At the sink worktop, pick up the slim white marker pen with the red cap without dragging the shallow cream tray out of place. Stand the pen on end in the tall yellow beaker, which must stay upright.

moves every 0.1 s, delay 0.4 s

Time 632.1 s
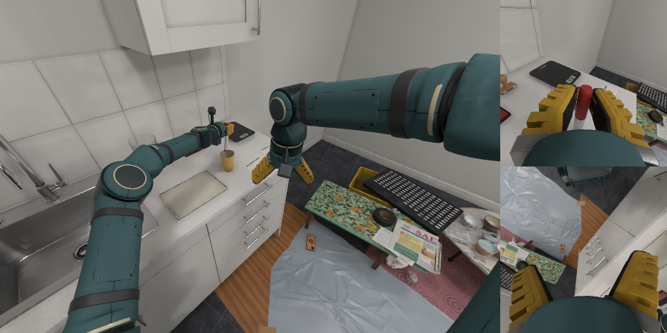C539 R518584341499600500400499502087e560515270 L472605449538526589592500461017e429576326

L499518500
L500518500
L501519501
L501518502
L501518501
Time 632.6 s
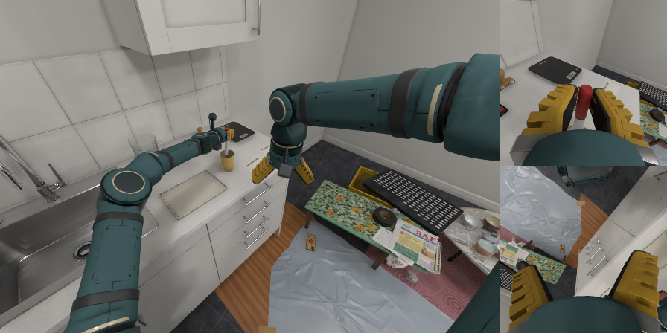C540 R518584341499600500400499502087e560515270 L472612449538526589592500461017e427582327

L500517499
L499515499
L500512500
L499508500
L500506499
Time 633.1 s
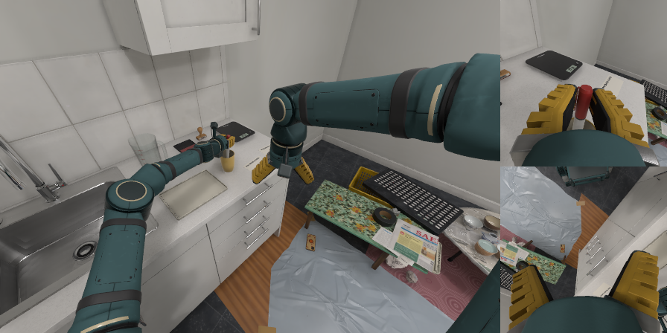C540 R518584341499600500400499502087e560515270 L473622449538526589592500461017e425591328

hold
hold
hold
hold
L500501500
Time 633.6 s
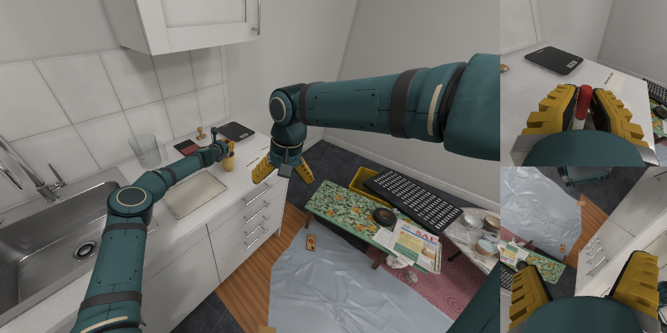C539 R518584341499600500400499502087e560515270 L472627449538526589592500461017e424597328

hold
L500503500
L500503500
L499503500
L499503500
L499503500
L500503500
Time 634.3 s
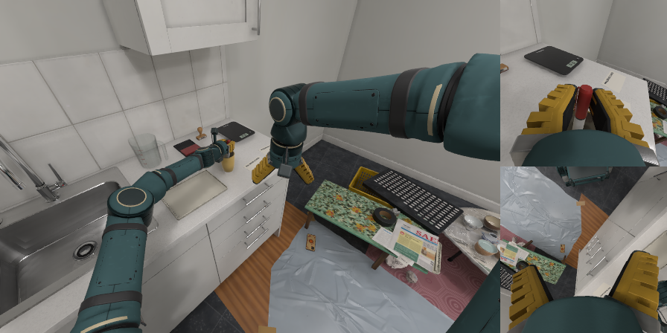C540 R518584341499600500400499502087e560515270 L472627449538526589592500461017e424597328

L500502500
L500502500
hold
L500501500
L500501500
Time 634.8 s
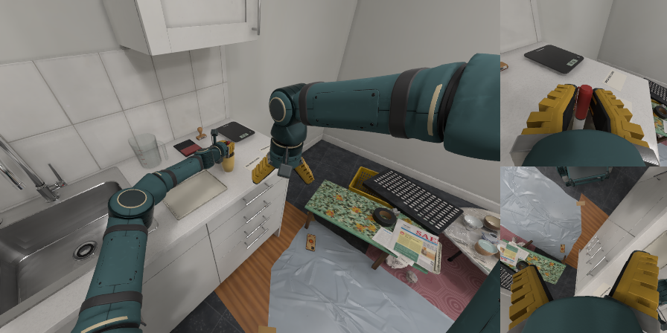C540 R518584341499600500400499502087e560515270 L472629449538526589592500461017e424599328

hold
L500501500
hold
L500502500
hold
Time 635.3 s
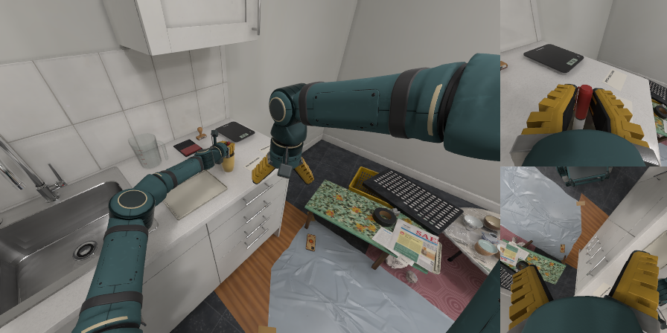C540 R518584341499600500400499502087e560515270 L472630449538526589592500461017e424600328

L500502500
hold
L500501500
L500501500
L500502500
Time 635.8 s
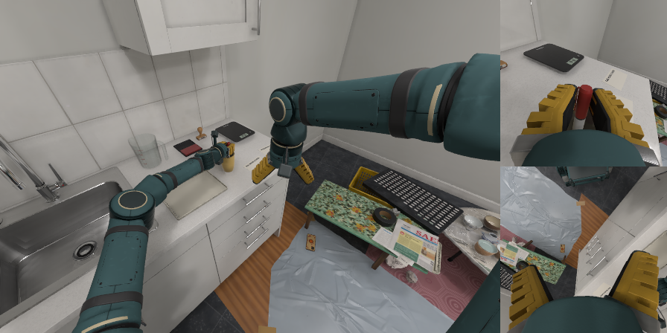C540 R518584341499600500400499502087e560515270 L472630449538526589592500461017e424600328

L500502501
L500500500
hold
L500500500
hold
hold
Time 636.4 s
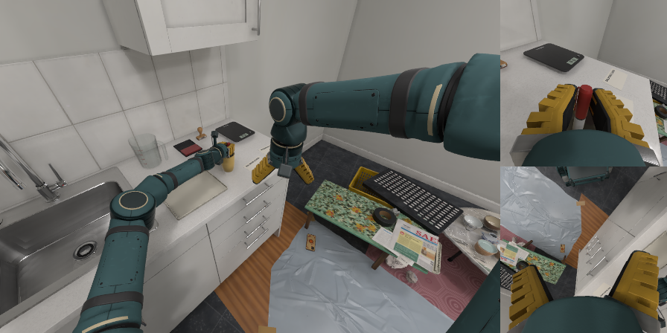C539 R518584341499600500400499502087e560515270 L472631449538526589592500461017e424601328

hold
L500500500500500500515
L500500501500500500508
hold
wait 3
L500500500500500500514
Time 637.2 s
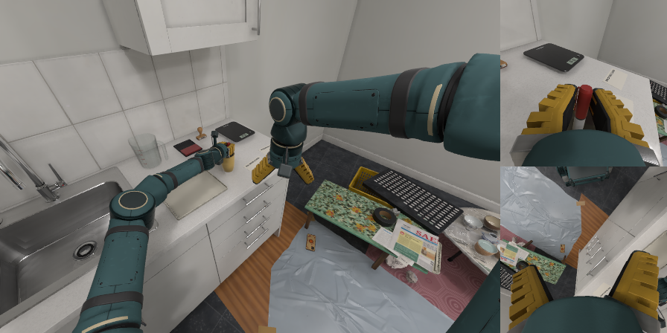C539 R518584341499600500400499502087e560515270 L472631449538526589592500461017e424600328

hold
hold
hold
L500500500500500500513
hold
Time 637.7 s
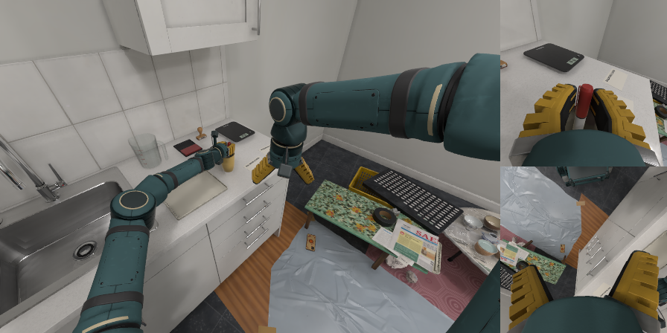C539 R518584341499600500400499502087e560515270 L472631449538526589592500461021e425600328

hold
hold
L500500499
L500498497
L499496496
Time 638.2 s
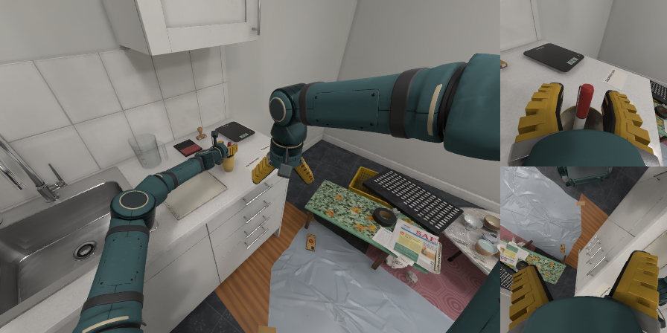C540 R518584341499600500400499502087e560515270 L472631449538526589592500461051e425600328

L498493494
L497491492
L496489489
L494487487
L494485484
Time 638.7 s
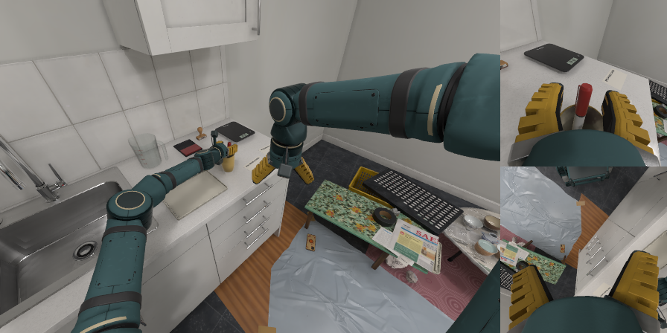C540 R518584341499600500400499502087e560515270 L472630448538526589592500461051e423600328

L492484481
L492483478
L491483478
L492483478
L492484478
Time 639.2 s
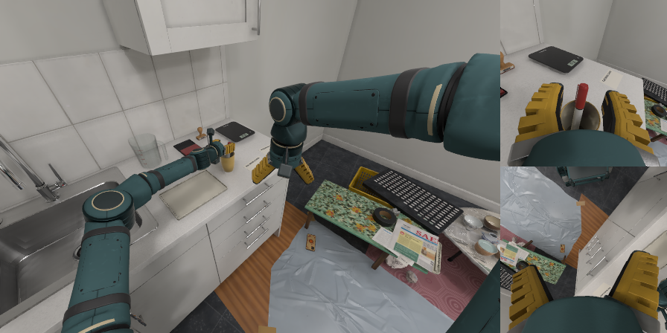C540 R518584341499600500400499502087e560515270 L469623441538526589592500461051e414596324

L491485478
L491487480
L492490483
L493492485
L495495489
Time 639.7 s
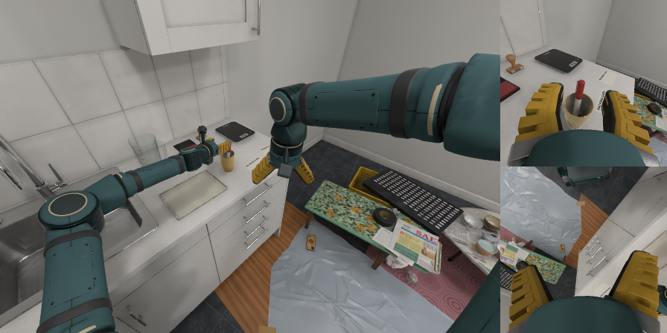C540 R518584341499600500400499502087e560515270 L465614429538526589592500461051e402589316

L496497492
hold
L499499499
hold
L500500500
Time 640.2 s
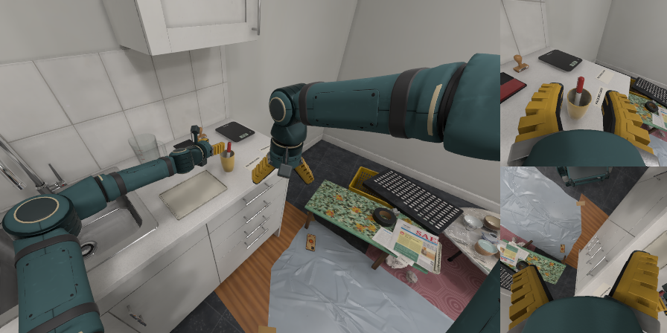C539 R518584341499600500400499502087e560515270 L461610421538526589592500461051e394584310

hold
hold
hold
hold
hold
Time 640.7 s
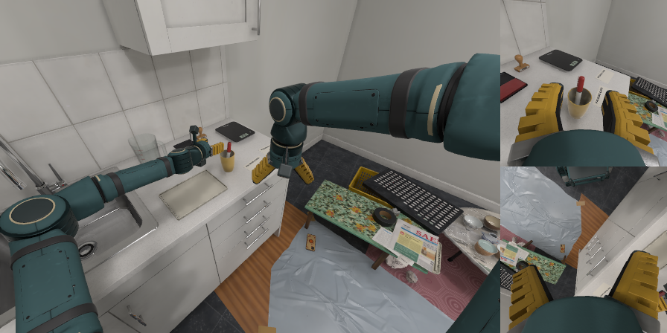C539 R518584341499600500400499502087e560515270 L460609420538526589592500461051e393584309

hold
hold
hold
hold
hold
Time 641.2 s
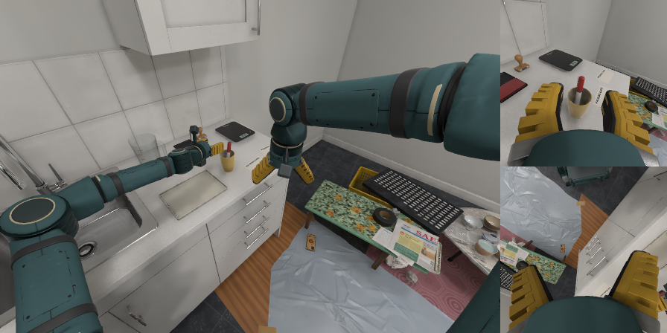C540 R518584341499600500400499502087e560515270 L460609420538526589592500461051e393584309

done
